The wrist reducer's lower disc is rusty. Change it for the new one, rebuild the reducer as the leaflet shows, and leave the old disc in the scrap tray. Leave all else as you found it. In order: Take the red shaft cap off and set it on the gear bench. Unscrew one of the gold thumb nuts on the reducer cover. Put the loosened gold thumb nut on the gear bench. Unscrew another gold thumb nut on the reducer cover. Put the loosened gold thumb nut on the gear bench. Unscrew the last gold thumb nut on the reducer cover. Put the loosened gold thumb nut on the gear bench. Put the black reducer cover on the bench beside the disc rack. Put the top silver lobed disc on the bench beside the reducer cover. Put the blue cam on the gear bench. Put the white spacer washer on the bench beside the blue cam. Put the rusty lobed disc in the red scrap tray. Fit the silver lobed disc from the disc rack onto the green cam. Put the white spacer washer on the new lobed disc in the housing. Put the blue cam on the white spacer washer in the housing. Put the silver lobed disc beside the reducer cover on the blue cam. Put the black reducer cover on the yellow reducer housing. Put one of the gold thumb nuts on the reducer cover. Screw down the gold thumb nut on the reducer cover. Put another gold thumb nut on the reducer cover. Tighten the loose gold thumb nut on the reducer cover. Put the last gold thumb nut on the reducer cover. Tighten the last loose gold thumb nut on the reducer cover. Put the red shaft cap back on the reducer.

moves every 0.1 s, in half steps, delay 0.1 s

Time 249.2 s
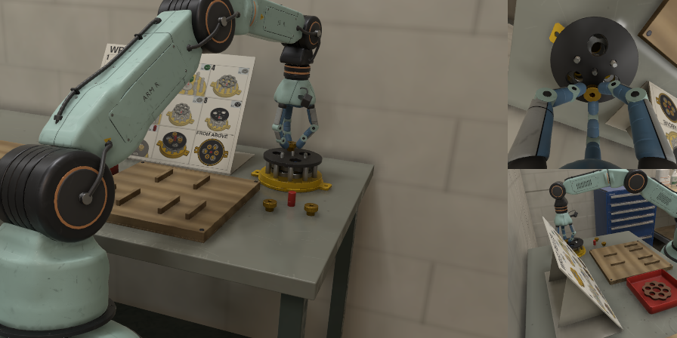C518 R532577553500600500420500561023t500481646i517509646m484511646e482510481

R500500500500620500500i485494493m513488492
R500498500500620500500
R502498499500618500500
R502500499500618500500
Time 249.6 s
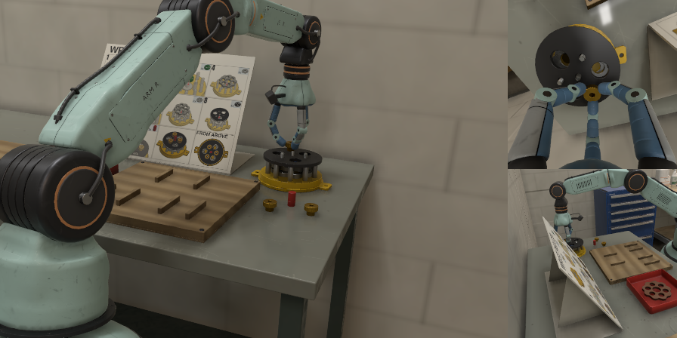C518 R532577553500600500486500599023t500481646i517509646m484510646e482510481

R502498499500620500500
R502498499500620500500
R500500500500620500500
R499498498500618500500
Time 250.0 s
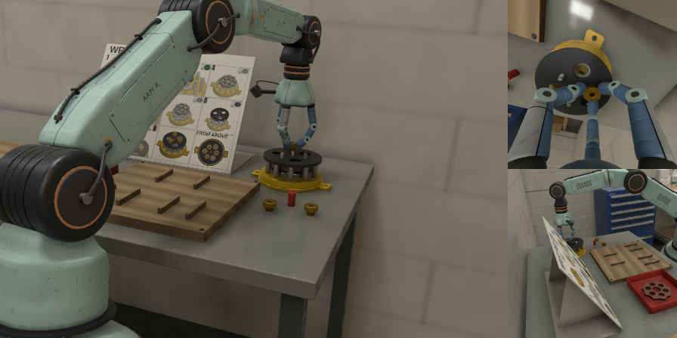C518 R532577553500600500576500565023t500481646i516509646m484510646e482510482

R501498498500618500500
R501498498502620499500
R499498498502618499500m513488492
R500498500500620500500
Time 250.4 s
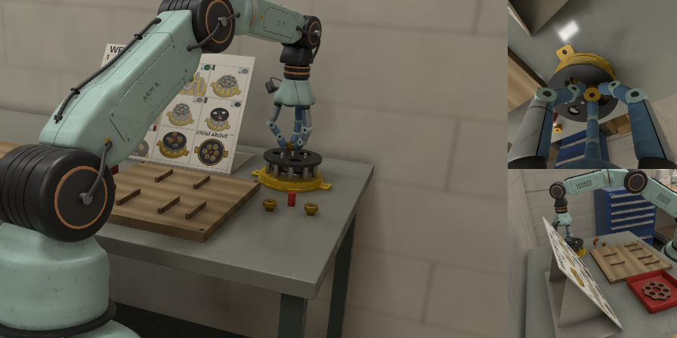C518 R532577553500600500598500481023t500481646i517509646m484510646e482509481

R500500500500620500500
R499498498500618500500
R499498498500618500500
R500500500500620500500
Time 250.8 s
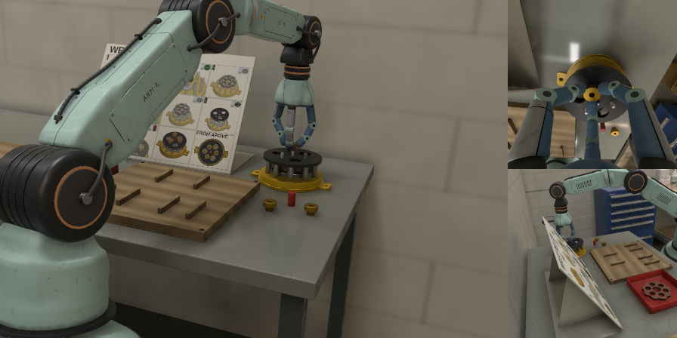C518 R532577553500600500546500411023t500480646i516509646m483510646e482510482

R500498500500618500500t500509496i489496495m510491494
R500498500500618500500t500503499i496498499m503497499
R500498500500612500500t500499500i501500500m499500500
R500498500500568500500t500497500i503501500m498501500
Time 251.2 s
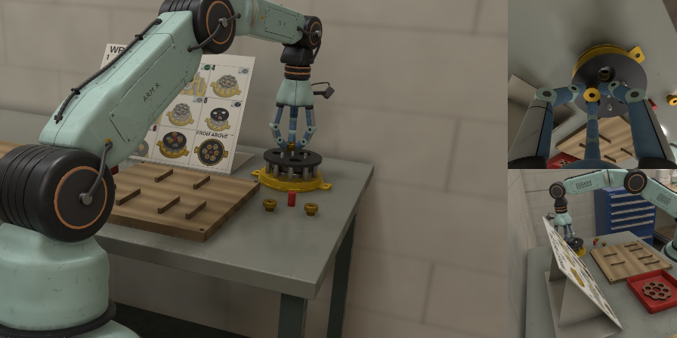C518 R532577553500600500473500404025t500479646i517509646m482511647e482510482

R500500500500524500500t500496500i503502500m497501500
hold
Rt500499500i501501500
R498500501500492500500i502501500m499501500
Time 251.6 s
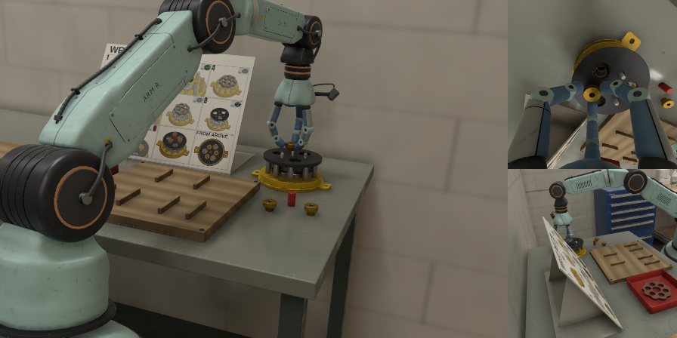C518 R532577553500600500462500407031t500476646i520511646m480512647e482510481

R498500501500450500500t500499500i502501500m499501500
R498500501500406500500m499501500
R500500500500386500500i501501500
R500500500500382500500m499500500
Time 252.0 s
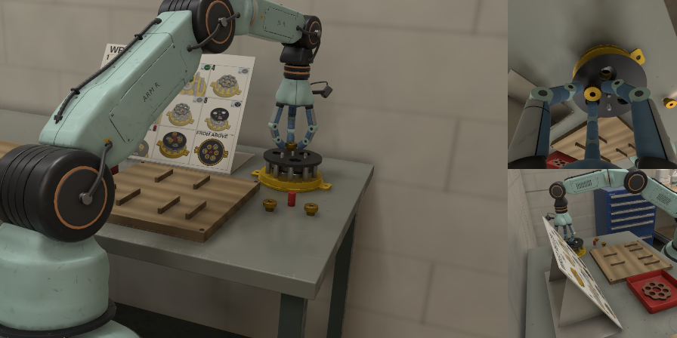C518 R532577553500600500530500405034t500475646i522512646m479513647e482510482

R500500500500380500500
R500500500500380500500
R500500500500380500500
R500500500500382500500
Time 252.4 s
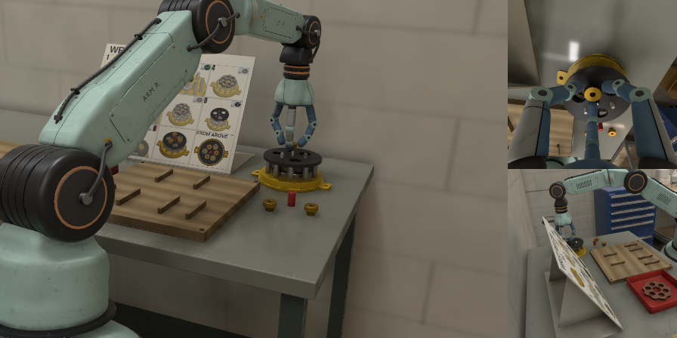C518 R532577553500600500589500454035t500475646i522512646m478512647e482510482

R500500500500382500500
R502500499500380500500
R502500499500380500500
R500500500500380500500
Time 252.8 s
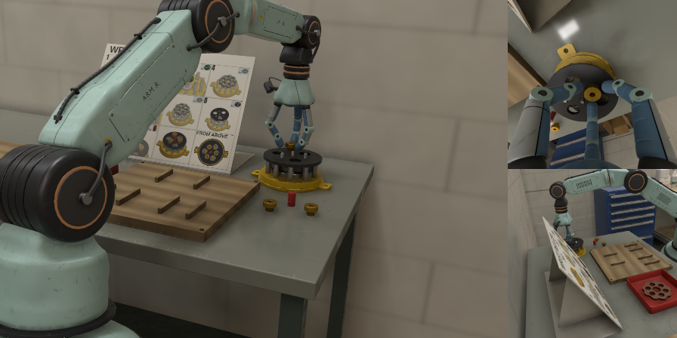C518 R532577553500600501586499550035t500475646i522512646m478512647e482509481

R500500500500382500500
R500500500500382500500
R500500500500382500500
R500500500500380500500
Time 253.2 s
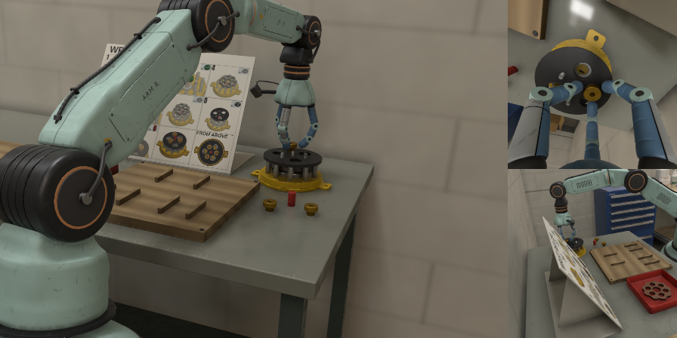C518 R532577553500600501514499599035t500475646i522512646m478512647e482509481

R500500500500382500500
R500500500499382498500
R500500500499380498500
R498500501498384501500
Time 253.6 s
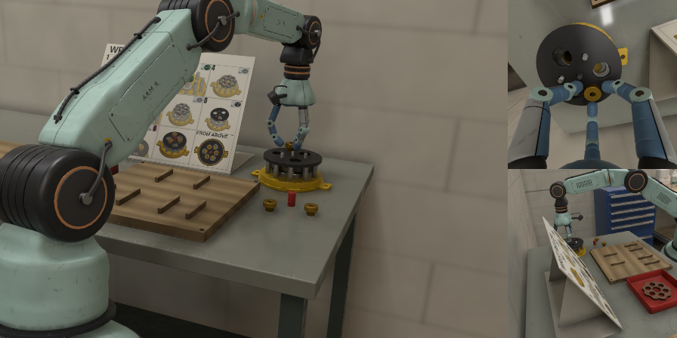C518 R532577553500600501440500580035t500475646i522512646m478512647e482509481

R500500500498382501500
R500500500500382500500t500504501i496498501m505497500
R500500500500382500500
R500500500500382500500t500505500i496498500
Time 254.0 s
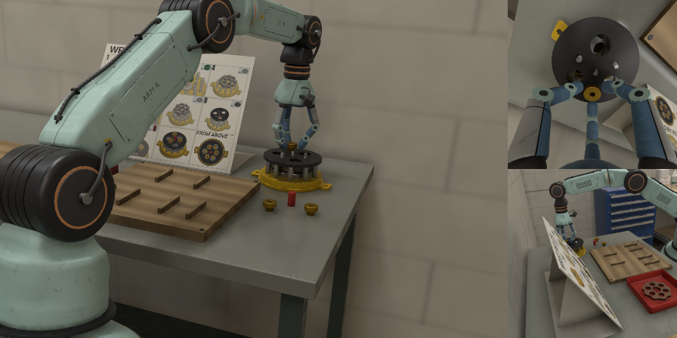C518 R532577553500600500400500504029t500478647i519511647m481511647e482510482

R500500500500382500500t500502499m502499499
R500500500500400500500t500505498i493496497m507497497
R500500500500482500500t500510496i488492494m513493494
R500500500502570499500t500513494i484489491m517491491
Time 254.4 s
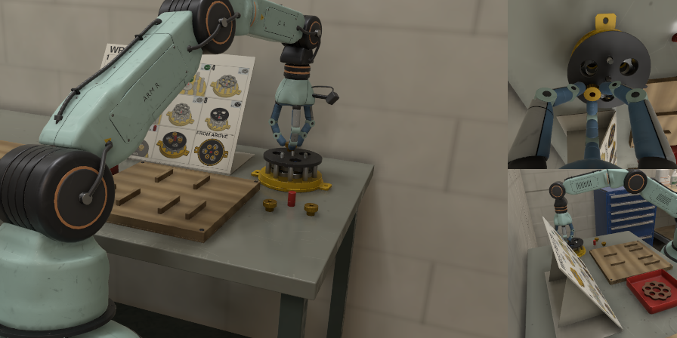C518 R532577553500600500414500448024t500480646i517510646m483510646e482510482

R500498500502612499500i484490491
R500498500500616500500i484491491
R500498500500620500500i484492492
R499498498500618500500m514490492
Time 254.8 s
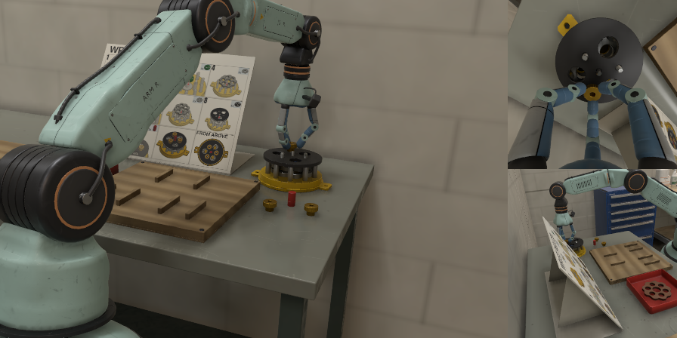C518 R532577553500600501405500531023t500481646i517509646m484510646e482509481

R499498498500618500500
R500498500500618500500
R500498500500620500500
R500498500501620502500
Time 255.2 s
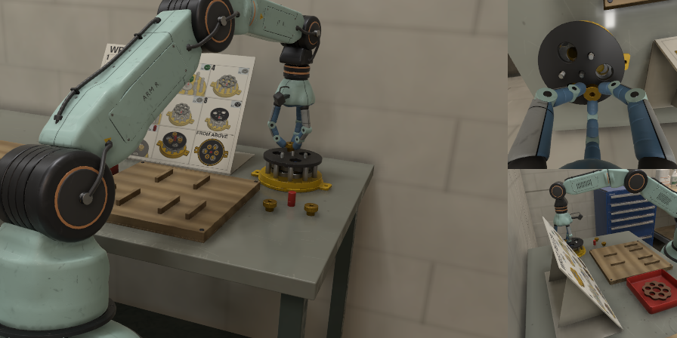C518 R532577553501600500466500594023t500481646i517509646m484510646e482509481

R500498500501618502500
R499498498500618500500
R499498498500618500500
R500498500500616500500
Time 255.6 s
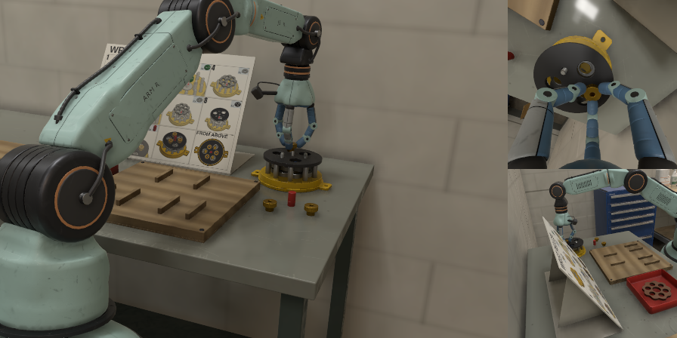C518 R532577553500600500550500586023t500481646i517510646m484510646e482510481

R500498500500620500500
R498498501500618500500
R498498501500620500500
R500498500502620499500
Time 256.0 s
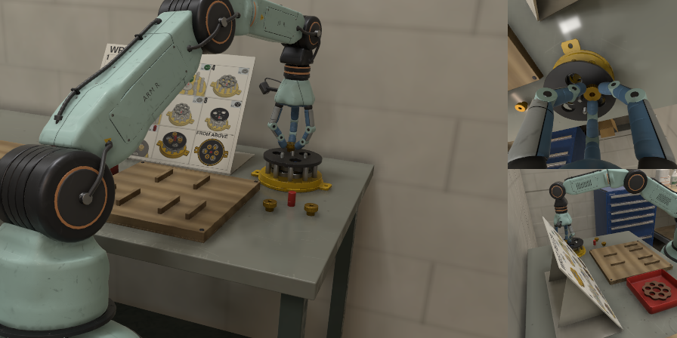C518 R532577553500600500599500515023t500481646i517509646m484510646e482510482

R500498500502620499500i484493492m514489492
R500498500500620500500
R500498500500620500500
R500498500500618500500
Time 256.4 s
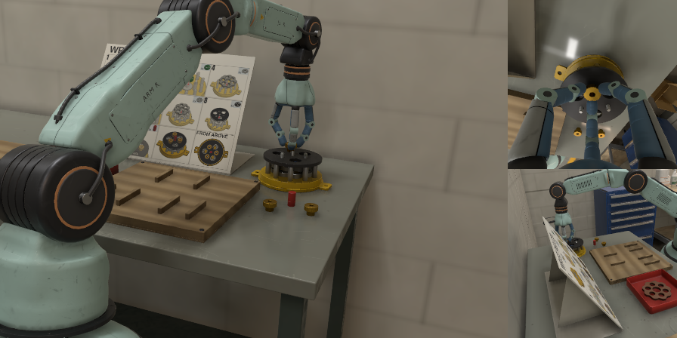C518 R532577553500600500573500431023t500481646i516510646m483509646e482510481

R500498500500618500500
R500498500500620500500t500509496i489493494m512493494
R500498500500620500500t500503499i496497498m504498498
R500498500500610500500t500499500i501500500m499501500
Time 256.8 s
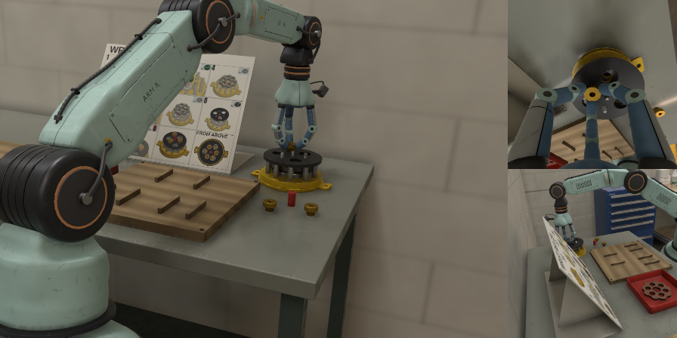C518 R532577553500600500492500400024t500480646i516510646m483509646e482510482

R500498500500568500500t500497500i502502500m497501500
R500500500500526500500t500496500i503503500m496501500
hold
Ri503501500m498501500
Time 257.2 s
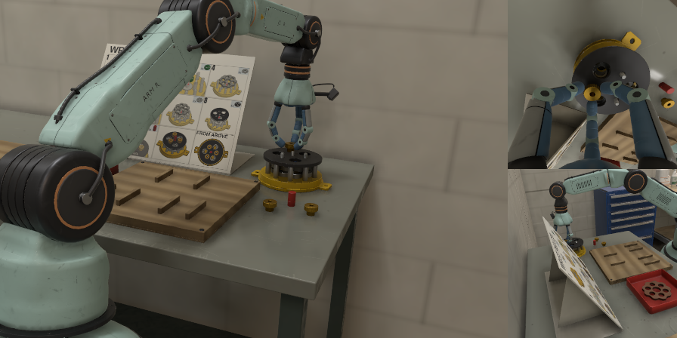C518 R532577553500600500462500407032t500476646i520513646m479511647e482510481

R500500500500490500500t500499500m499501500
R500500500500450500500m499501500
R500498500499406498500t500499500i501500500
R498498501499386498500m500501500
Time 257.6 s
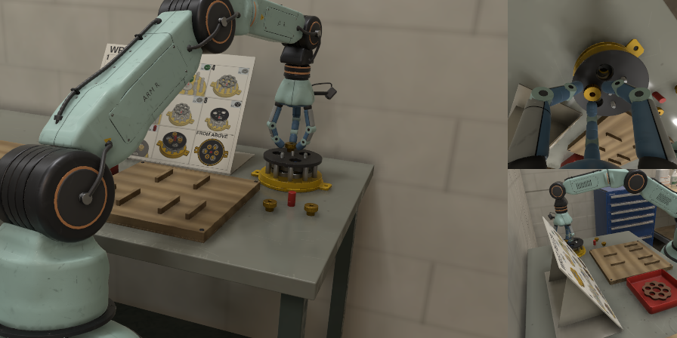C518 R532577553500600500499500400034t500475646i521513646m478512647e482510481

R498500501500384500500m500501500
R500500500500382500500
R502500499500382500500
R502500499500384500500
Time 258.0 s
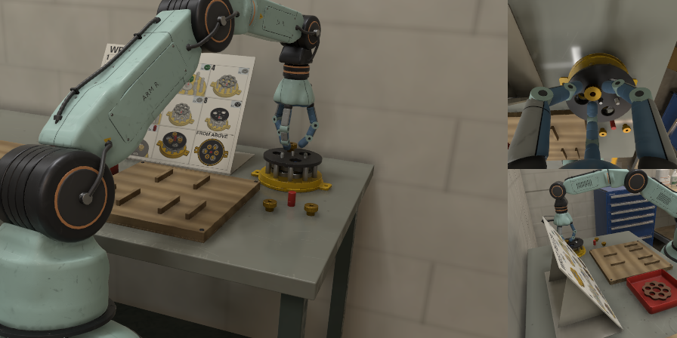C518 R532577553501600501576500435035t500475646i522513647m478513647e482509481

R500500500500384500500
R500500500500384500500
R500500500498380501500
R500502500498382501500
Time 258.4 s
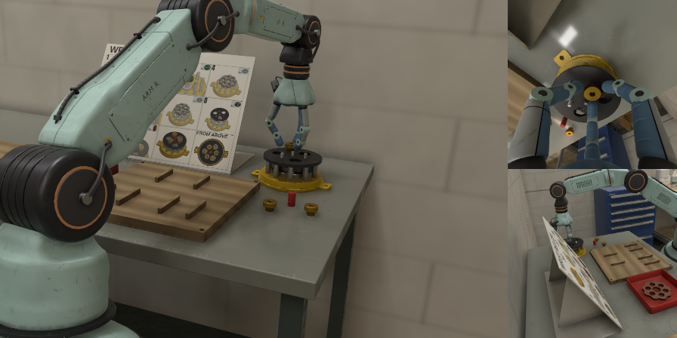C518 R532577553500600500596500529035t500475646i522513647m478513647e482510481

R500502500500382500500
R499500498500384500500
R500498500500384500500
R500500500500382500500
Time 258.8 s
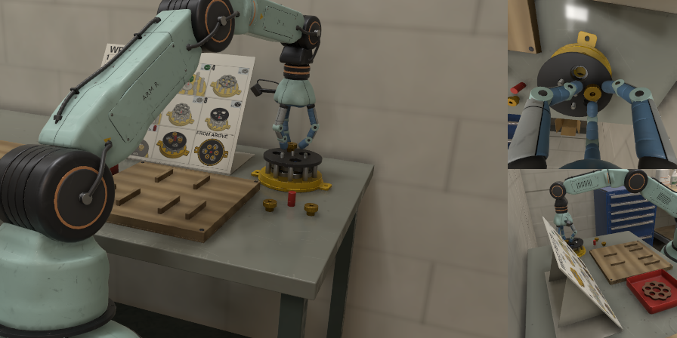C518 R532577553500600501548499588035t500475646i522513647m478513647e482509481

R500500500500382500500
R500500500500382500500
R500500500499382498500
R500500500499384498500
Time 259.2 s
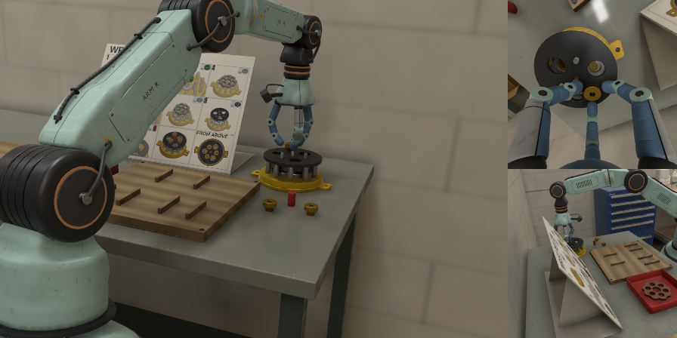C518 R532577553500600501462499593035t500475646i522513647m478513647e482509481

R500500500500382500500t500505500i496497500m504498500
R500500500498384501500
R500500500499382498500i496497500m504497500
R498502501500382500500t500504500i496498500m504497500
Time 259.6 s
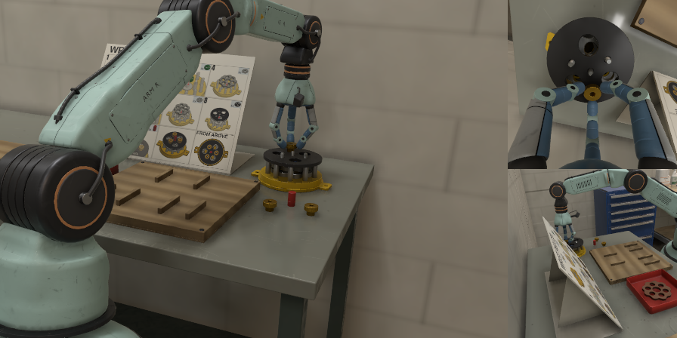C518 R532577553500600501404500529027t500479647i518510647m481511647e482509481

R500504500500390500500t500504499i495497498m505497498
R500504500500432500500t500509496i490494494m511495494
Rt500513494i485490491m517492491
hold
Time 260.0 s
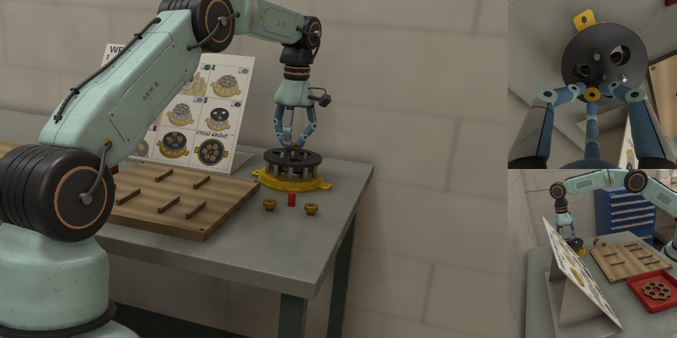C518 R532577553500600501403500477023t500480646i516510646m483509646e482509481

R500500500500500500500m515492492
hold
R500500500500508500500
R500500500500546500500
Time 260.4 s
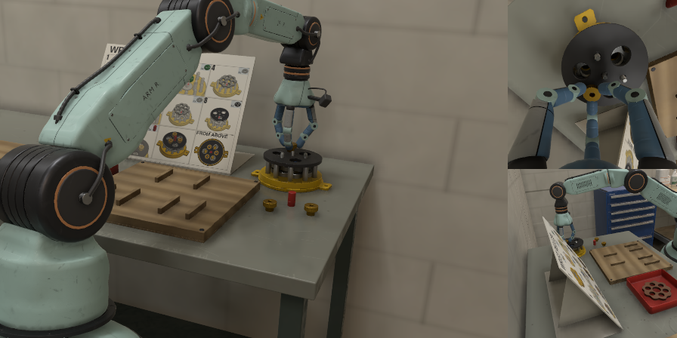C518 R532577553500600501402500479023t500481646i516509646m483509646e482509481

R500500500500588500500
R500500500500608500500
R500500500500612500500
R500500500500614500500
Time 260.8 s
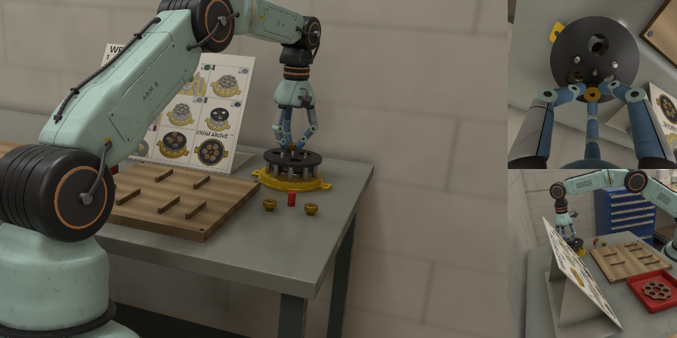C518 R532577553501600500419500559023t500481646i517509646m483510646e482509481

R500500500500612500500
R500500500500612500500
R500500500501610502500
R500500500501612502500t500512494i485493492
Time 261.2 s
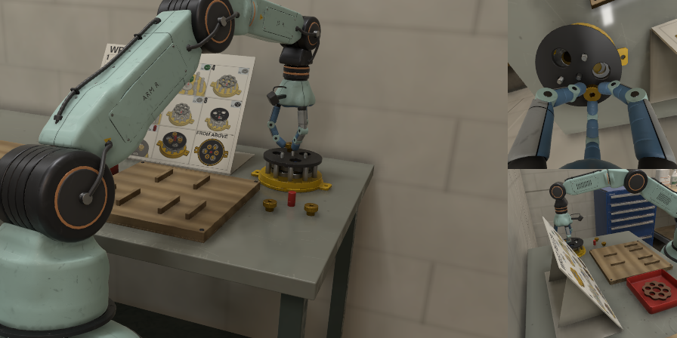C518 R532577553500600500490500599023t500481646i517509646m483510646e482510482

R500500500500612500500
R500500500500612500500
R500500500502612499500
R500500500502612499500
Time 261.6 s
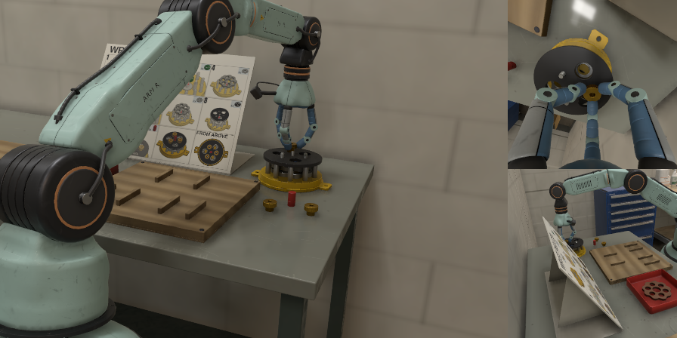C518 R532577553500600500559500581023t500481646i517509646m483510646e482510481

R500500500500614500500
R500500500500610500500
R500500500500610500500
R500500500500610500500
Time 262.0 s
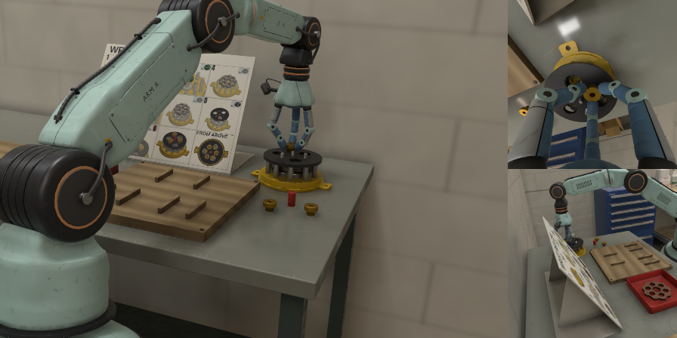C518 R532577553500600500600500509023t500481646i517509646m483510646e482510482

R500500500500612500500m514490493
R500500500502612499500
R500500500502606499500
R500500500500584500500
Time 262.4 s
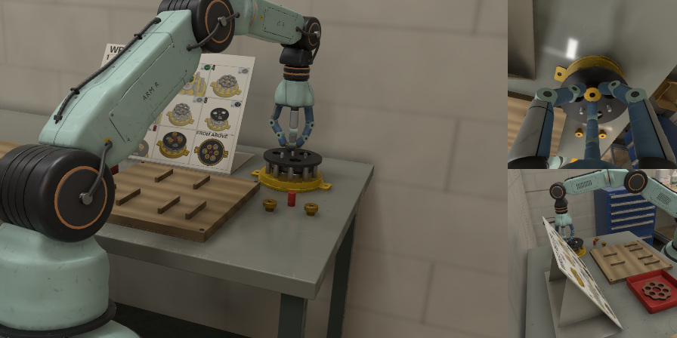C518 R532577553500600501574500433023t500481646i517509646m483510646e482509481

R500500500500562500500
R500500500500552500500
R500500500500550500500
R500500500500550500500i483495492m512489492
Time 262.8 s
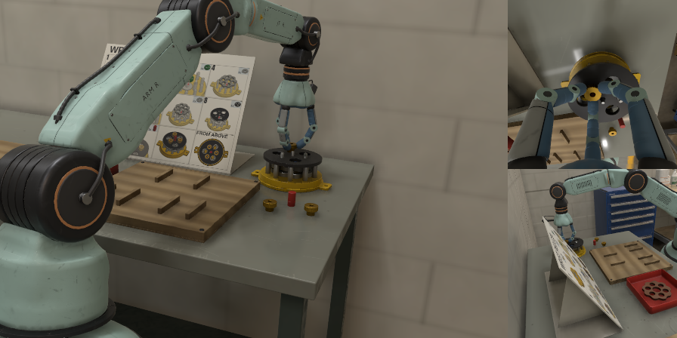C518 R531577553500600500535500406023t500481646i518507646m485511646e482510481

R502500499500548500500
R502500499500536500500i482497493m510487493
R502500499500524500500
R500500500500496500500
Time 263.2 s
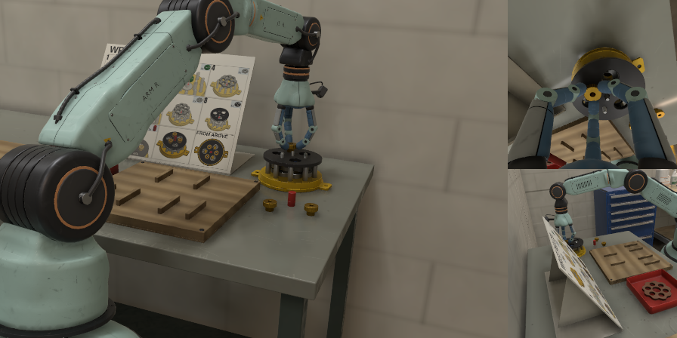C518 R531577553500600500513500401023t500481646i519507646m485511646e482510482

Ri481497492m509486493
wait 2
Ri481498492
Rt500509496i485498494m508492495
Rt500503499i495499499m503496499
Rt500499500i501500500m499500500
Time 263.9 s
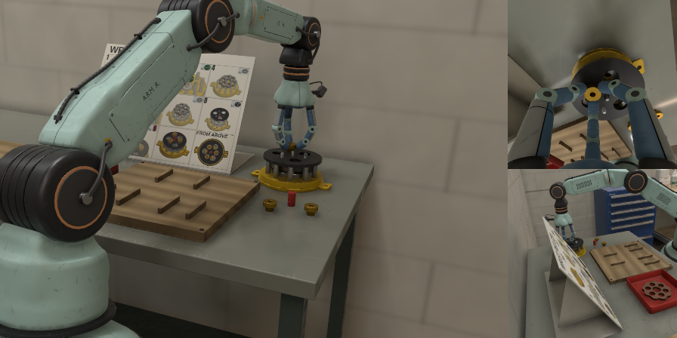C518 R531577553500600500518500402024t500480646i519508646m485511646e482510481

Rt500497500i503501500m497501500
Ri502502500
hold
Rm498501500
Rt500499500i500502500m498500500
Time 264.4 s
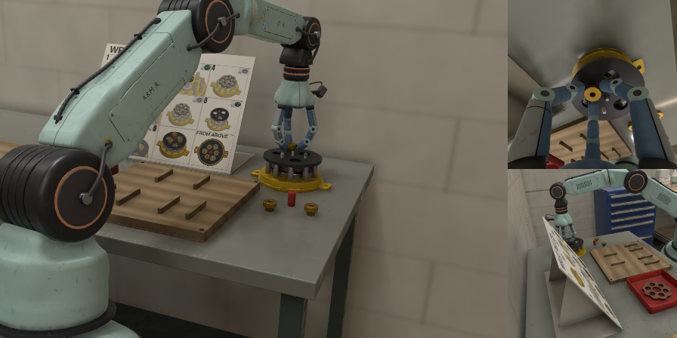C518 R531577553500600500518500402030t500477646i521510646m481512646e482510481

Rt500498500i500502500m498500500
Rt500498501i500502500m498500501
hold
R500496500i500501500
R500476500
R500456500t500498500i502502500m498501500
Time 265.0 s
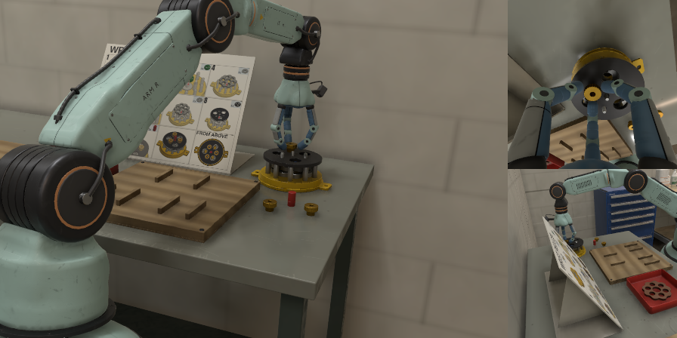C518 R531574553500600500518500402033t500476647i521512647m479513647e482509481

R500446494
R498450486500492500500
R492472467500456500500
R486496448500422500500
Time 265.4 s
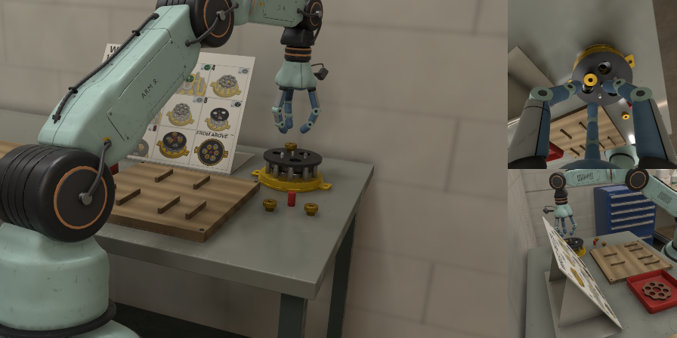C518 R531566549500600501532500405037t500474647i523513647m477514647e480504478

R484510434500406500500
R484518428498402501500
R483522426498400501500
R481522426500400500500
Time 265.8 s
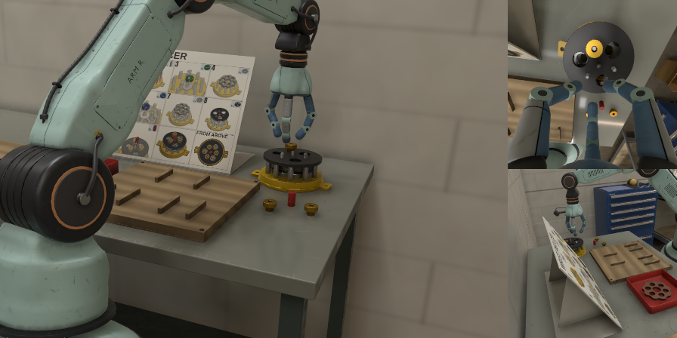C518 R527570532500600501591500459038t500474647i523513647m477514647e473491468

R481520426500400500500
R483520426498400501500
R483522426498402501500
R483522424498398501500
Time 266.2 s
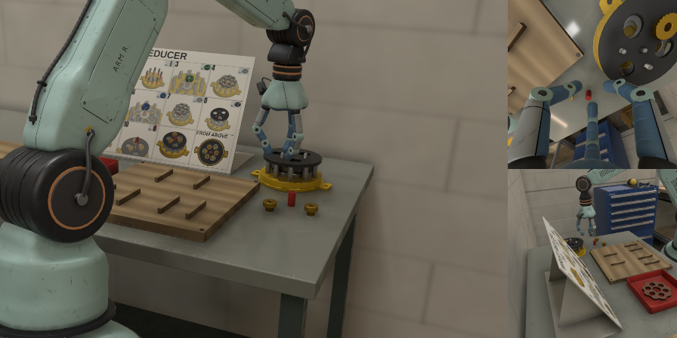C518 R523575515500600501595500533038t500474647i523513647m477514647e467483458

R481520426500400500500
R485522429500404500500
R486530441498418501500
R490538455498434499500
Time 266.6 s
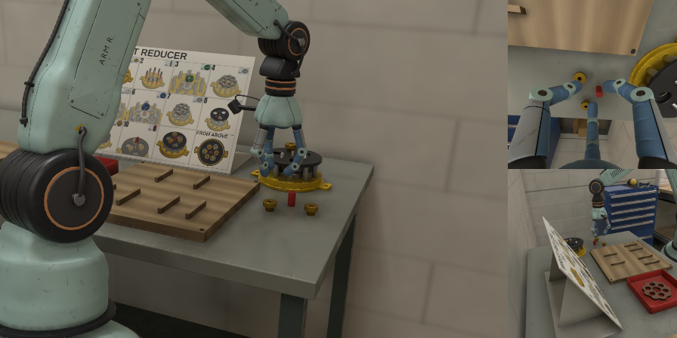C518 R520580502500600501559499581038t500474647i523513647m477514647e462478451

R495536476498464501500
R497528490500488500500
R499516498
hold
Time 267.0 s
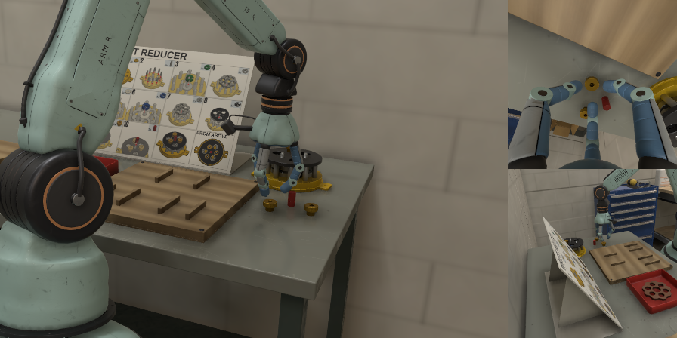C518 R519586499500600501545499589038t500474647i523513647m477514647e462478451

R500500500
hold
R500504500
R500516500
R500530500
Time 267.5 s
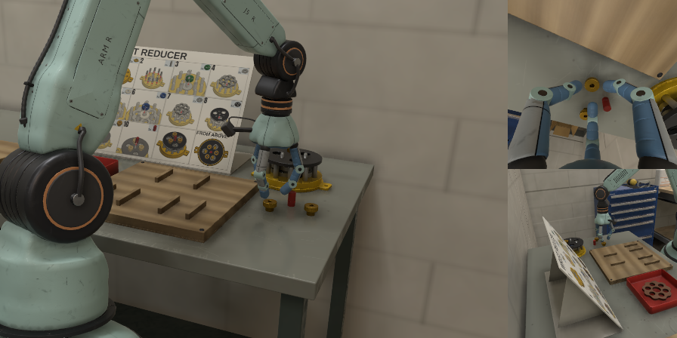C518 R519589499500600501545499589038t500474647i523513647m477514647e463478451

R500534500
R499528498t500506500i496497500m505497500
R500518500
Rt500506500i496498500m505497500
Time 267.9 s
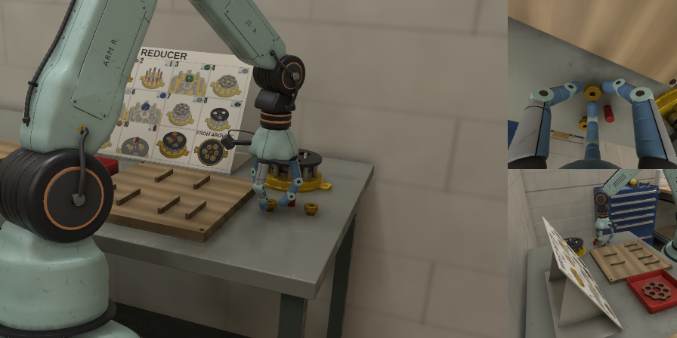C518 R519594499500600501545499589030t500478647i521512647m480512647e465480454

Rt500505500i495498500m505497500
Rt500501500i496498500
Rt500504498i496498498m505497497
Rt500507497i492495496m509494495
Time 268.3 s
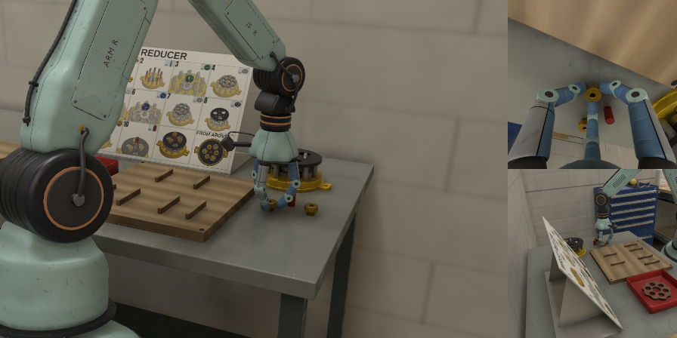C518 R519594499500600501545499589025t500480647i518510647m483511648e465480454

R500498500t500510495i490494494m512493493
R500478500m511493494
R501458504498496501500
R507450515498476501500i490494495
